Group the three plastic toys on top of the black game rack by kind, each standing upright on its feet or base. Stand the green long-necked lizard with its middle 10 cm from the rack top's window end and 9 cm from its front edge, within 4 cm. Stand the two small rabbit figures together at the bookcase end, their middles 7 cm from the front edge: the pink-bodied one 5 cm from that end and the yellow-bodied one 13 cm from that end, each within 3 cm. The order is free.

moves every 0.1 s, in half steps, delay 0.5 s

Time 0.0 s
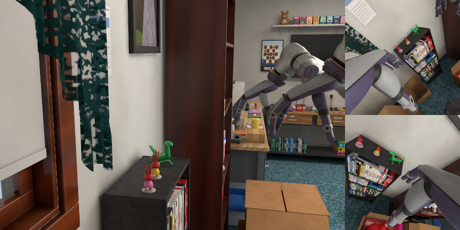C511 R574560536499600500409499542106t516488636i528615637m506616638r482616634 L582549451500600501590501457105t517512636i528385637m505384638r482384634

hold
R489502501t500506501i499494501m500494500r501494500
R471504500503498501500t500511501i499489501m500488500r501488500
R448506498507494501500t500511501i499488500m500488500r501488500
R428508498509494500500t500511500i499490500m500488500r501489500
R413510499512494501500t500511500i499490500m500488500r501489500
R406510497512492503500t500511500i499489500m500488500r501489500
R402510497512490503500t500510500i499490500m500494500r501490500
R398512499512490503500t500503500i500497500m500495500r500495500
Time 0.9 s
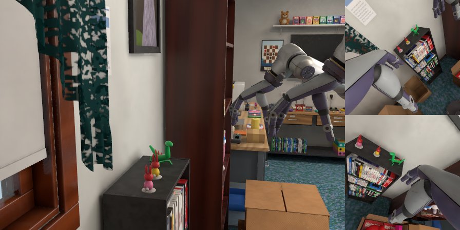C511 R568560536499600502409498540090t517498637i527604638m506605638r483605634 L582549451500600501590501457105t517512636i528385637m506384638r482384634

R400512498512490503500t500502500i500497500m500496500r500497500
R400510498512492503500t500499500i500499500m500499500
R400510498513492505500t500507499i500495499m500499499
R397512497515490504500t500502500i500499500m500499500
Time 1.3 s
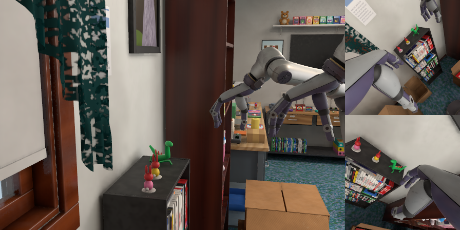C511 R545562536498599512406494534061t517513637i526590638m505591638r485590634 L582549451500600501590501457105t517512636i528385637m505384638r482384634

R402512499514490502500t500504500i500497500m500497500
R407512499512492503500t500499500i500501500m500499500
R422508499510494502500
R442506498508496503500m500501500
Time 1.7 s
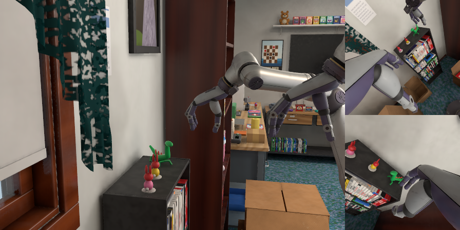C511 R523565536495598521404490527055t517516637i526587638m506589638r485589634 L582549451499600501590501457105t517512636i528385637m505384638r482384634

R464504499505496502500
hold
hold
R500498500
